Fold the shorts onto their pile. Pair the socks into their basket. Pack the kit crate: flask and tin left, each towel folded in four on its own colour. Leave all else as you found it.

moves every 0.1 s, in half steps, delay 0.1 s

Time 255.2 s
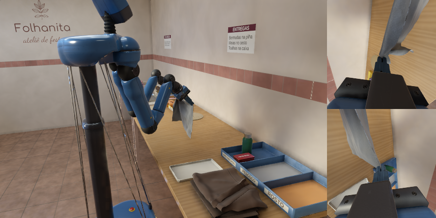C516 R543604626564574521570432522002e473620572 L518604702564574520429567479002e440622663

hold
hold
hold
hold
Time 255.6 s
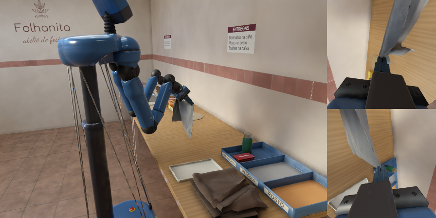C516 R543604626564574521570432522002e473620572 L518604702564574520429567479002e440622663

R502492500496496496500 L502506496496500498500
R504482502493490492500 L504512494492498494500
R506474502491488487500 L506514492489494491500
R506470502489486485500 L507516490487492491500
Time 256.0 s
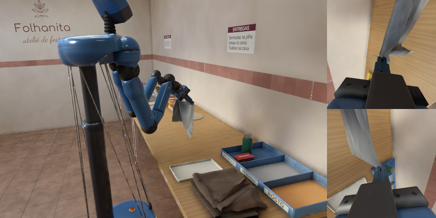C516 R544602626566572521567431526002e474619573 L519605701565573519431568477002e439622662

R508468503487484483500 L509520489485494491500
R510466503487482481500 L511524489485492489500
R512464503487480479500 L511524487483492487500
R514462503485480479500 L511522485481492487500
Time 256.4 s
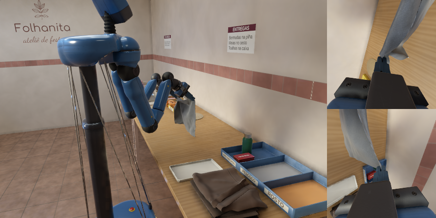C516 R546595626572566523554426540002e474619574 L521610699570570515437569465002e434624659

R514460501485480479500 L513522485481490487500
R512462503485480481500 L513524485481490487500
R512466503485482481500 L513522483483492487500
R510468503487484481500 L513520483483492489500
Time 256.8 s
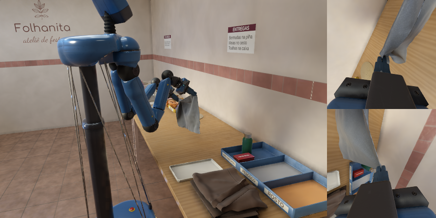C516 R548587627577557528536425556002e475618575 L524615695576565510447569450002e428625655

R508468503487484481500 L513522483483494491500
R510468505485486483500 L513520483481496491500
R510470507485488483500 L511520481480496493500
R507470510485488483500 L511518479480496493500
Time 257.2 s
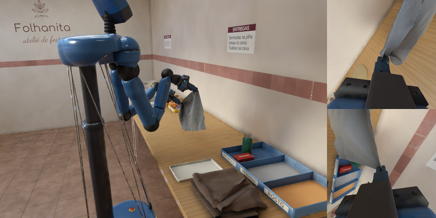C516 R551580627581550532518428567002e477617576 L527620691580560505455565439002e424625652

R505468512485488483500 L513516479480496493500
R503470514485488483500 L513516481482496493500
R503472514485488483500 L513514479482498493500
R505472516485486483500 L513514477480498493500
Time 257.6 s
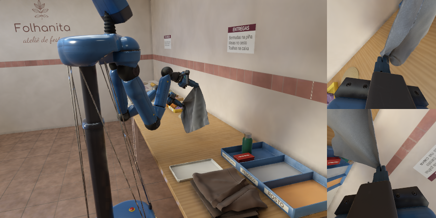C516 R552573630584543534502435576002e478616579 L530624687583556499460558428002e421625650

R505474516487486483500 L513512477480496493500
R505476514487488485500 L516512475480496493500
R503478514485488485500 L516512473480496493500
R503478516485488483500 L516512473480498493500
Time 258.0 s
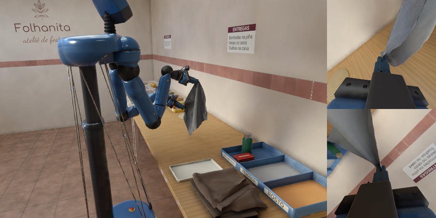C516 R554568634585536538487445582002e479615581 L534627682586550493465548420002e419626649

R503478518483488483500 L516508475480498495500
R503480518481490485500 L516504475478498499500
R503482518481490483500 L518504471478500499500
R505482518479490483500 L518506467476500498500
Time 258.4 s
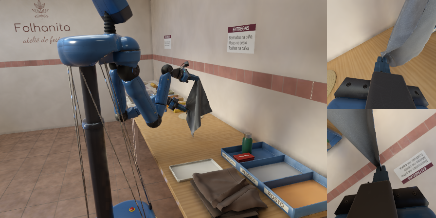C516 R554563637586531541474458587002e480614583 L537629676588546487469536412002e419626649

R507480520479490483500 L518506467476500498500
R507480520479490483500 L516504465476500496500
R505484520479490483500 L514504467476500496500
R503486520481490485500 L514506469478500499500
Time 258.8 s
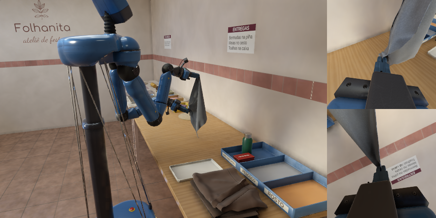C516 R556559642587526543463477590002e481612585 L541630668589541480469520407002e420626649

R501486520483492485500 L514504471480500499500
R501486518485492487500 L514502473482500499500
R501490512487494489500 L511502479486500499500
R501492508489496491500 L509502485490500499500
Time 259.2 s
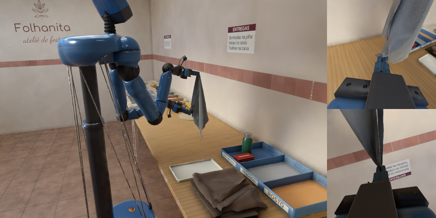C516 R556556646586523545455494589002e481611587 L545631662589537474469506405002e420626649

L505500490494500500500
hold
hold
hold
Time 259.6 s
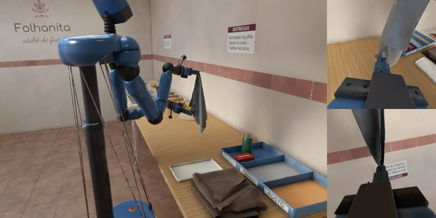C516 R557555647586522545454500589002e482611588 L546631659589535472470501405002e421626650

hold
hold
hold
hold
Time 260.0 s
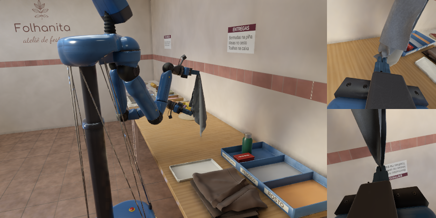C516 R557555647586522545454500589002e482611588 L546631659589535472469501405002e421626650

hold
hold
hold
hold
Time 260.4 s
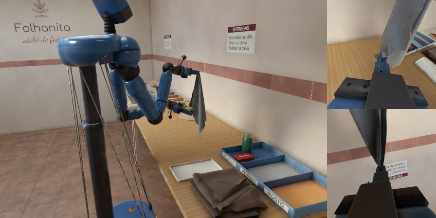C516 R557555647586522545454500589002e482611588 L546631659589535472469501405002e421626650

hold
hold
hold
hold
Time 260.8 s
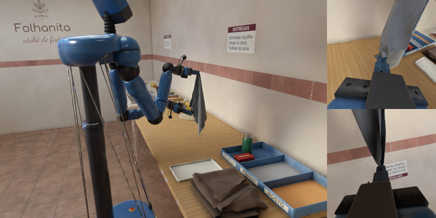C516 R557555647586522545454500589002e482611588 L546631659589535472469501405002e421626650

hold
hold
hold
hold
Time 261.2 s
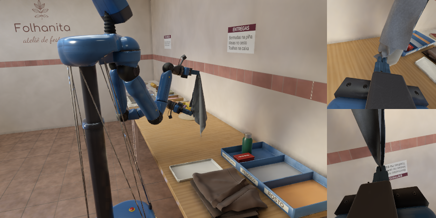C516 R557555647586522545454500589002e482611588 L546631659589535472469501405002e421626650

hold
hold
hold
hold
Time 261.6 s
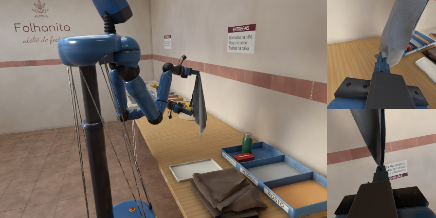C516 R557555647586522545454500589002e482611588 L546631659589535472469501405002e421626650

hold
hold
hold
hold
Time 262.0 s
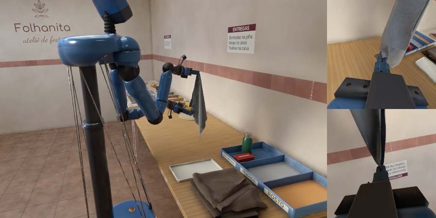C516 R557555647586522545454500589002e482611588 L546631659589535472469501405002e421626650

hold
hold
hold
hold
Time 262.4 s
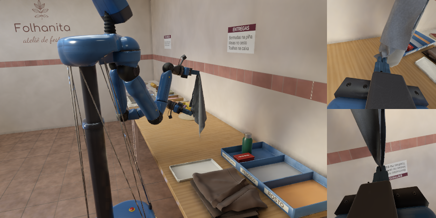C516 R557555647586522545454500589002e482611588 L546631659589535472469501405002e421626650

hold
hold
hold
L500500500500498500514
L500500500500498500508
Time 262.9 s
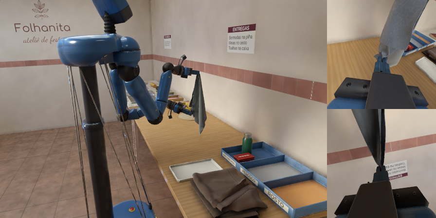C516 R557555647586522545454500589002e482611588 L546631659589535472470501405002e421626650

hold
hold
hold
hold
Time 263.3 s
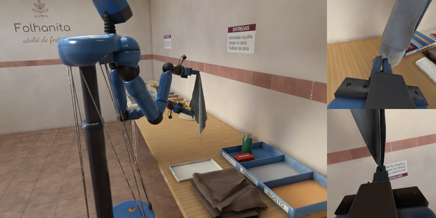C516 R557555647586522545454500589002e482611588 L546631659590535473470502405010e420626649

L500500500498500500510
hold
hold
hold
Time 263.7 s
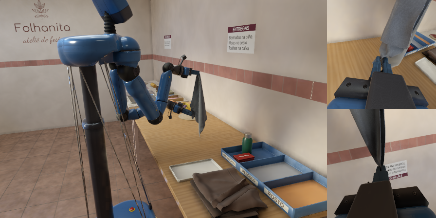C516 R557555647586522545454500589002e482611588 L546632659590535472470501405017e421626649

hold
hold
L498498500502500500510
hold
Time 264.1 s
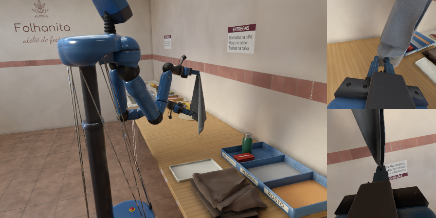C516 R557555647586522545454500589002e482611588 L546632659590535472470501405027e421626649

hold
hold
L496498502498502500503
L488496503
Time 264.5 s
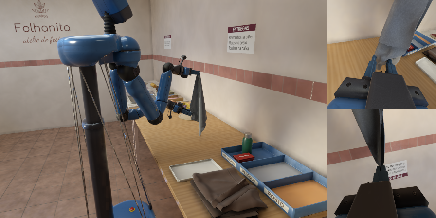C516 R557555647586522545454500589002e482611588 L546631659590535472470501405033e420626649

L480492507500500500500
L473490508
L469494508
L471502508500500498500
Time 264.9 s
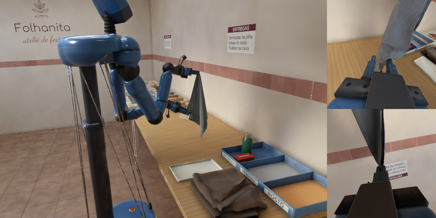C516 R557555647586522545454500589002e482611588 L541630661589535472470501405033e418626648

L473508510498502496505
L473514508498502494500
L473520508498502494500
L475524508499504492500
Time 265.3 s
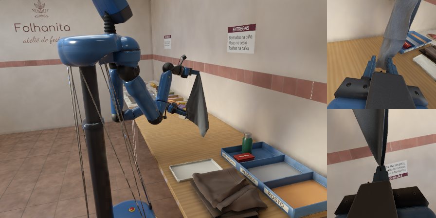C516 R557555647586522545454500589002e482611588 L535632663590532471469501405037e413625646

L477526509497504492497
L479526511497502492500
L481524509498502494500
L484522505498504494500
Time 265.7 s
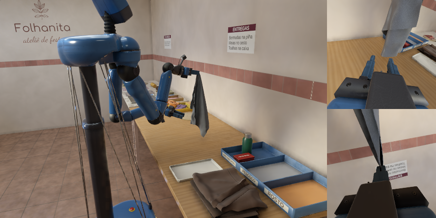C516 R557555647586522545454500589002e482611588 L530638665591526468467501406038e409625643

L488516501
L494506500498500498500
hold
L500500500
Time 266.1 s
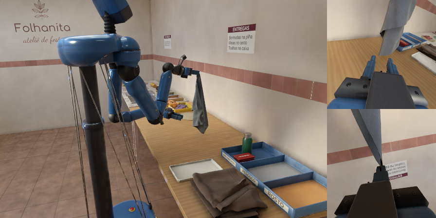C516 R557555647586522545454500589002e482611588 L528641666591523466465501406035e408625642

hold
hold
hold
hold
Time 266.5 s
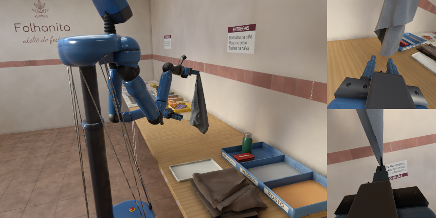C516 R557555647586522545454500589002e482611588 L528641666591523466465501406035e409625642

hold
hold
hold
hold
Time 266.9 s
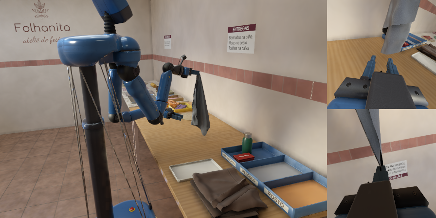C516 R557555647586522545454500589002e482611588 L528641666591523466465501406035e409625642

hold
hold
hold
hold
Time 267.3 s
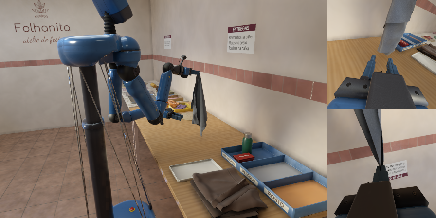C516 R557555647586522545454500589002e482611588 L528641666591523466465501406035e409625642

hold
hold
hold
hold
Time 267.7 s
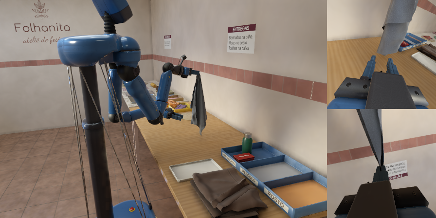C516 R557555647586522545454500589002e482611588 L528641666591523466465501406035e409625642

hold
hold
hold
hold
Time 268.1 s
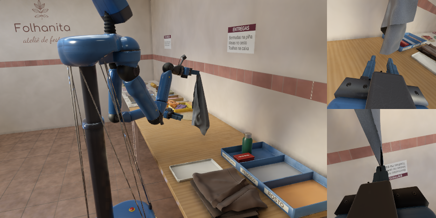C516 R557555647586522545454500589002e482611588 L528641666591523466465501406035e409625642

hold
hold
hold
hold
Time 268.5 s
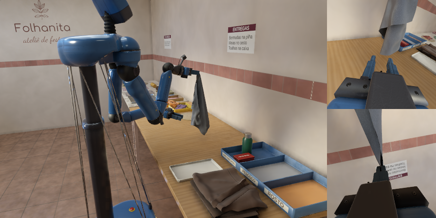C516 R557555647586522545454500589002e482611588 L528641666591523466465501406035e409625642

hold
hold
hold
hold
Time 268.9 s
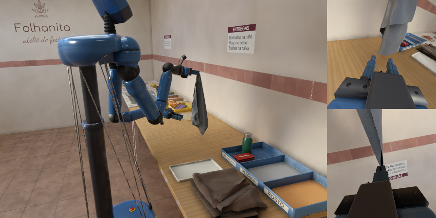C516 R557555647586522545454500589002e482611588 L528641666591523466465501406035e409625642

hold
hold
hold
hold
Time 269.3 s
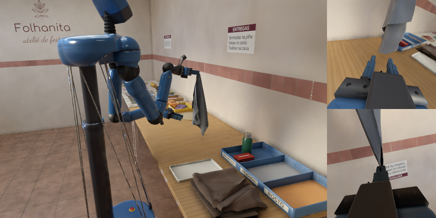C516 R557555647586522545454500589002e482611588 L528641666591523466465501406035e409625642

hold
hold
hold
hold
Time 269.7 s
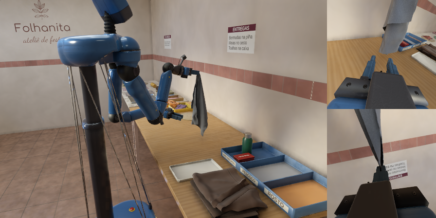C516 R557555647586522545454500589002e482611588 L528641666591523466465501406035e409625642

hold
hold
hold
hold
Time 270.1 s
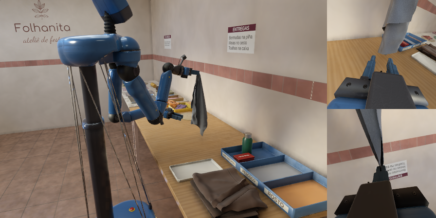C516 R557555647586522545454500589002e482611588 L528641666591523466465501406035e409625642

hold
hold
hold
hold
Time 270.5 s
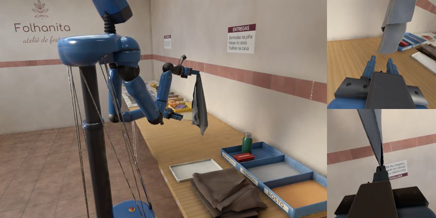C516 R557555647586522545454500589002e482611588 L528641666591523466465501406035e409625642

hold
hold
hold
hold
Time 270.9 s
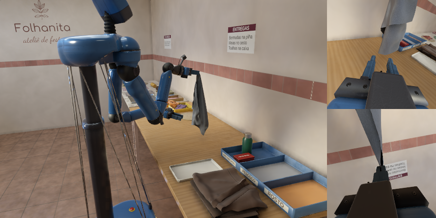C516 R557555647586522545454500589002e482611588 L528641666591523466465501406035e409625642

hold
hold
hold
hold
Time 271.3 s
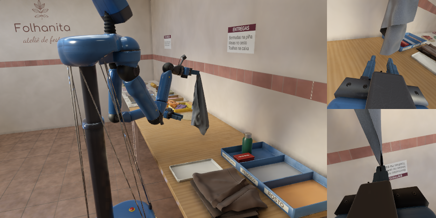C516 R557555647586522545454500589002e482611588 L528641666591523466465501406035e409625642

hold
hold
hold
hold
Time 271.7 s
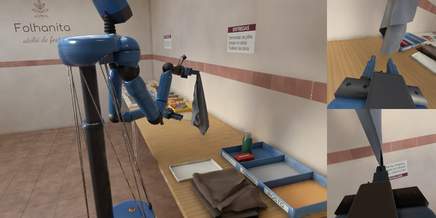C516 R557555647586522545454500589002e482611588 L528641666591523466465501406035e409625642

hold
hold
hold
hold
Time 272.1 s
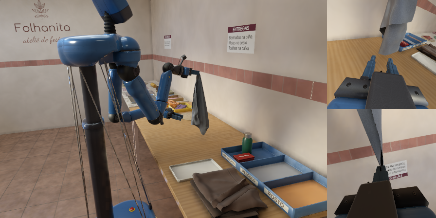C516 R557555647586522545454500589002e482611588 L528641666591523466465501406035e409625642

hold
hold
hold
hold
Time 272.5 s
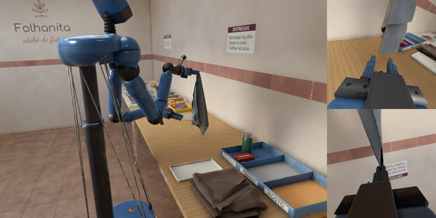C516 R557555647586522545454500589002e482611588 L528641666591523466465501406035e409625642

hold
hold
hold
hold
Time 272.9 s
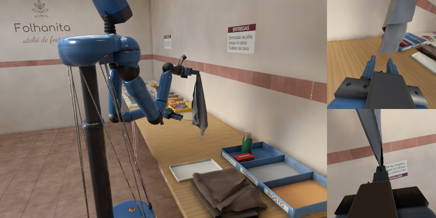C516 R557555647586522545454500589002e482611588 L528641666591523466465501406035e409625642

hold
hold
hold
R502500500504502502500
R502500500510506507500
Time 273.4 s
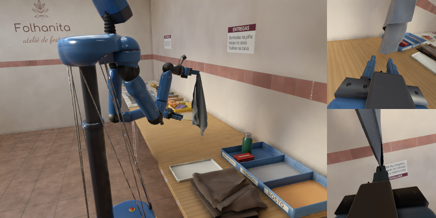C516 R557555647586522545454500589002e482611588 L528641666591523466465501406035e409625642

R502500498513510509500
R504502500515512511500
R506502500519514513500
R504502500521516515500
